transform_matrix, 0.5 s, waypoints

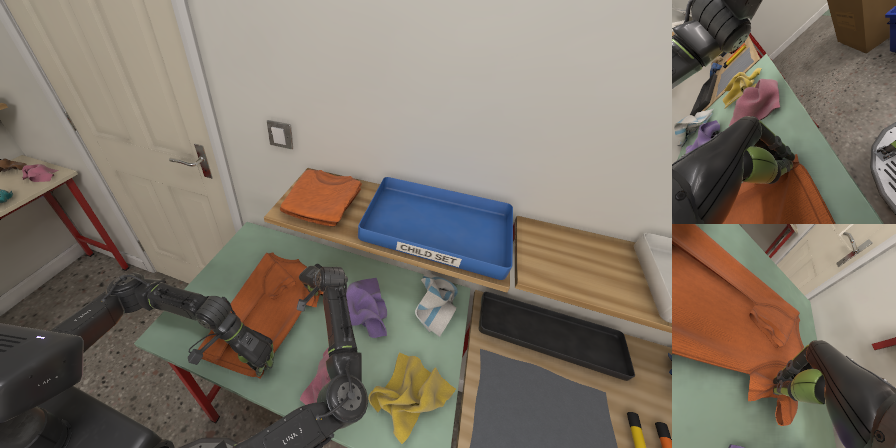R 633 -163 41, 23 -5 -97, 38 92 4, 0, tips 16 41 126, 22 51 126, 5 49 127, -13 47 122, -28 49 109. L 345 -127 27, 0 0 -100, 0 100 0, 0, tips 14 -43 124, 22 -52 126, 3 -50 126, -12 -47 121, -28 -49 109. Base. Camera 54 -475 923, 69 28 -67, 38 -93 0
right matrix: -0.895 0.383 0.229 0.633 0.382 0.923 -0.052 -0.163 -0.231 0.041 -0.972 0.041; gripper: 0.000; thumb: 0.016 0.041 0.126; index: 0.022 0.051 0.126; middle: 0.005 0.049 0.127; ring: -0.013 0.047 0.122; little: -0.028 0.049 0.109
left matrix: -1.000 -0.003 -0.001 0.345 -0.003 1.000 0.005 -0.127 0.001 0.005 -1.000 0.027; gripper: 0.000; thumb: 0.014 -0.043 0.124; index: 0.022 -0.052 0.126; middle: 0.003 -0.050 0.126; ring: -0.012 -0.047 0.121; little: -0.028 -0.049 0.109
base: 0.000 0.000 0.000

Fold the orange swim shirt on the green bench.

right matrix: -0.866 0.320 0.383 0.632 0.319 0.945 -0.067 -0.112 -0.384 0.064 -0.921 0.067; thumb: 0.019 0.080 0.107; index: 0.019 0.030 0.116; middle: 0.005 0.037 0.120; little: -0.028 0.050 0.109
left matrix: -1.000 -0.005 0.000 0.346 -0.005 1.000 0.005 -0.114 0.000 0.005 -1.000 0.041; thumb: 0.019 -0.074 0.108; index: 0.019 -0.032 0.117; middle: 0.005 -0.040 0.121
